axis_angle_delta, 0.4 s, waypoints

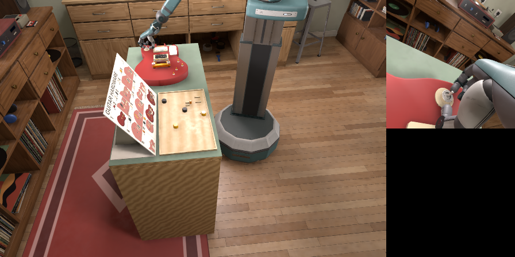R 169 -704 903, 11 -1 -99, -1 -100 0, 15, tips 16 26 107, 18 68 108, 7 44 74. Base. Camera 1562 -26 1728, -67 -19 -72, -25 97 -2

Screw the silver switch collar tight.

position: 0.2 -0.2 -0.1; rotation: -0.05 0.58 0.81 15.7; thumb: -0.1 0.0 0.0; index: 0.0 0.0 0.0; middle: 0.0 0.0 0.0
base: 0.0 0.0 0.0
